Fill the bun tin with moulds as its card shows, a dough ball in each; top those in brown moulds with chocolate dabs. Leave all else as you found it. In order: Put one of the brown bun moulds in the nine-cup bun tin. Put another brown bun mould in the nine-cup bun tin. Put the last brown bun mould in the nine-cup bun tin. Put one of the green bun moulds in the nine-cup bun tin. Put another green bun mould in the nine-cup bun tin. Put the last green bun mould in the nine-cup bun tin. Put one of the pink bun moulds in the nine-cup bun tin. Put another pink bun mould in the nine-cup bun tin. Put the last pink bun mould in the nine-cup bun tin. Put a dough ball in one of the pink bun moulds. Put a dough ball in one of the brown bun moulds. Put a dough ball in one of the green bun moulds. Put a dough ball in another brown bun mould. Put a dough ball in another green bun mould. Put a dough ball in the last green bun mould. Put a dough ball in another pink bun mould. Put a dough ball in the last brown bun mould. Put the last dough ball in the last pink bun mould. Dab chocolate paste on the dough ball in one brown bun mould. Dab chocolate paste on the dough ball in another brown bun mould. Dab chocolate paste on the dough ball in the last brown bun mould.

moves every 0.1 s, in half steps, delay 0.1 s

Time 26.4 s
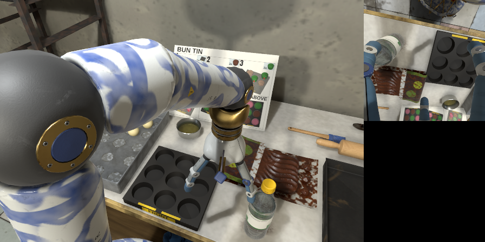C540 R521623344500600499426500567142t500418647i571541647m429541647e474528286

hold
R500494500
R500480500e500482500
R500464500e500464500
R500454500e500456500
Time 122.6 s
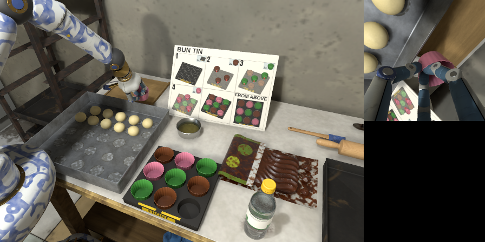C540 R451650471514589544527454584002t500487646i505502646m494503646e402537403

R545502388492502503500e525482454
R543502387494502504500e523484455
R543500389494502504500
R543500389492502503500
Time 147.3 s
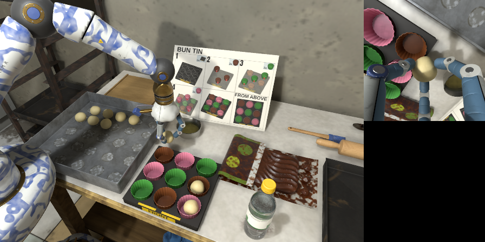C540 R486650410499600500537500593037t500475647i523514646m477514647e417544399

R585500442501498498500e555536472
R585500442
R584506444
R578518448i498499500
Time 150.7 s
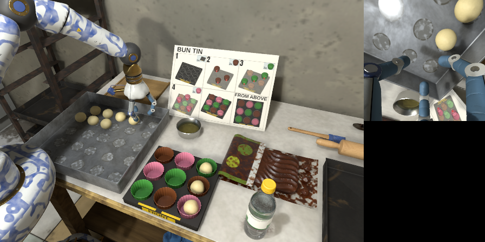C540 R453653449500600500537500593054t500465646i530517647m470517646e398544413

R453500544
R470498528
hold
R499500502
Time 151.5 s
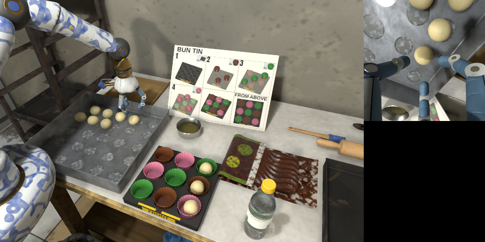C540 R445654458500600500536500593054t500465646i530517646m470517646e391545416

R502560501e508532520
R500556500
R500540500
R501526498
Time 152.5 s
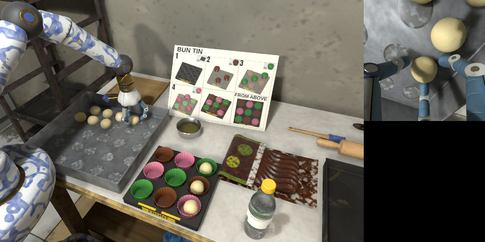C540 R445669458500600500536500593054t500465646i530517646m470517646e394553421

Rt500501500i498499500m502499500
Rt500501500i498499500m502499500
Rt500503500i497499500m503498500
R498498499i496498500m504498500
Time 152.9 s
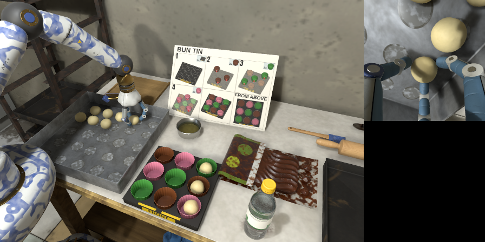C540 R445669458500600500536500593046t500469646i526515647m473516646e394554421

R498486499t500504500i496498500m504498500
R500472500t500501500i499499500m501499500
R501452498t500502499i498499499m502499499
R502436492
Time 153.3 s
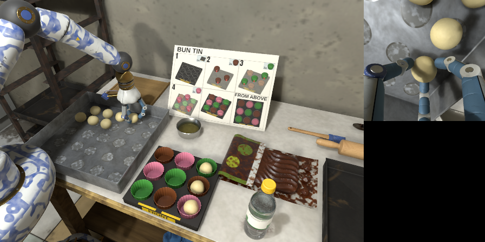C540 R445665457500600500536500593040t500472647i524514647m475514647e394552420

R512430468
R525436441t500501500
R534462419m502499500
R539486405e518472464
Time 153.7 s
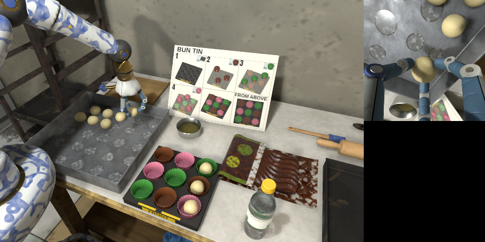C540 R448651449500600501536499593039t500473646i523514646m476514646e393542413

R539498401i498499500
R539500401
R542500400
R541500402498502499500
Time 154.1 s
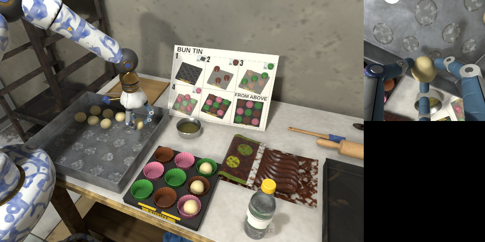C540 R457650427500600501536499593038t500473646i523513647m476514647e398536404

R539500401m502499499
R538498403
R539498401
R539498401
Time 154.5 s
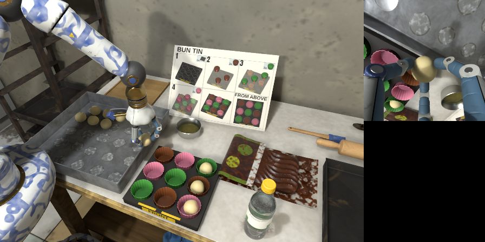C540 R466650405500600501537499593038t500473646i523513647m477514646e405533396

R539500401e534500468
R540500399e536504469
R538500403
R540500404
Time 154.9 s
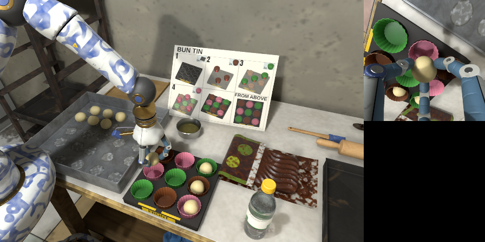C540 R474650384500600501537499593038t500473646i523513647m477514646e413533388

R540506404
R535516408
R525530432
R515542461
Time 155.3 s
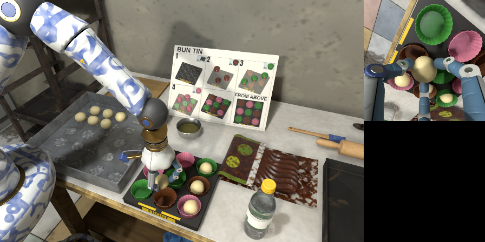C540 R482653363500600501537499593038t500473646i523513647m477514646e422535379

R508542484
R502534492
R499518497
R500506500
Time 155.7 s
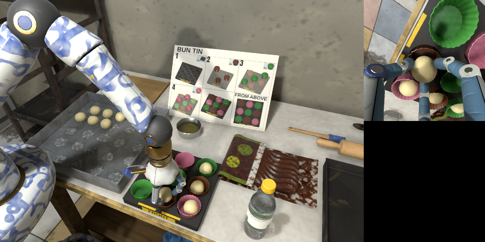C540 R484661360500600500537500593038t500473646i523513647m477514646e429540376

hold
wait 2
R499494502t500499500i501500500m499500500
R494474508t500495500i505503500m496502500
R484458519t500493500i507504500m493504500
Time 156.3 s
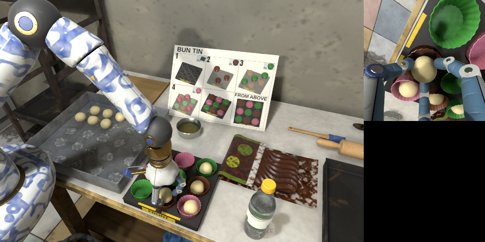C540 R484661360500600500537500593038t500473646i523513647m477514646e429540376

R466462545t500494500
R449474570e448472536
R440486584i502501500
R435496588
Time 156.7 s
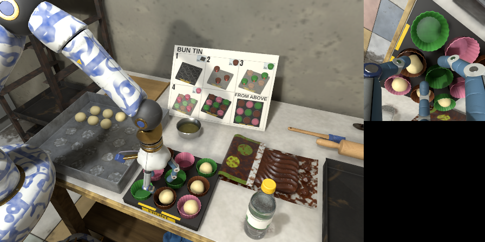C540 R477654369501600500537499593052t500466646i529517647m470517646e420534381

R435500588
R435500588
R435500588
R435500588
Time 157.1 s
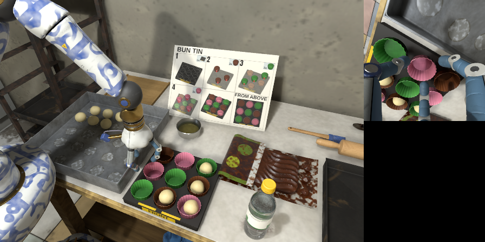C540 R463653388501600500537500593054t500465646i530517647m470517646e408530388

R435500588
R435500588e450500533
R435500588e450502533
R435500588e453504530
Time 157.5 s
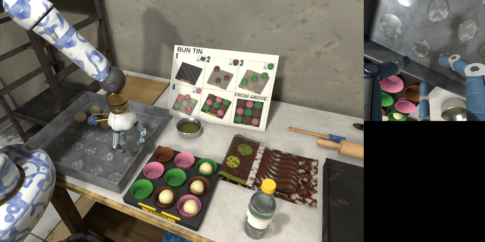C540 R448653408501600500537500593054t500465646i530517647m470517646e397528395

R435500588e454506528
R435500588e454508528
R435498588e456510529
R435498588e457514528
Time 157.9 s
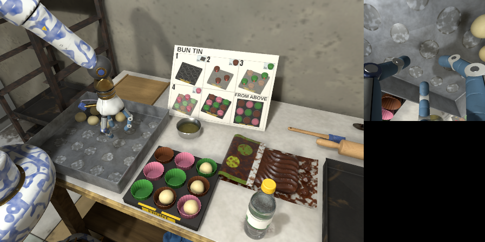C540 R434653427501600499537500593054t500465646i530517647m470517646e386530402

R437500585e460516527
R439500581e462518526
R452500563e471516521
R468500545e482512513
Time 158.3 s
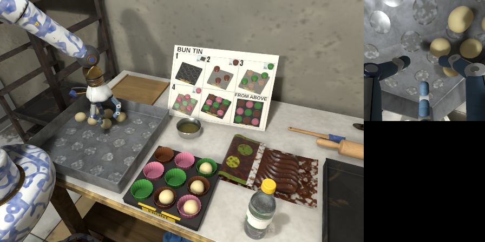C540 R420653446501600499537500593054t500465646i530517647m470517646e376533408

R484500523e492506507
Re499500502
hold
hold
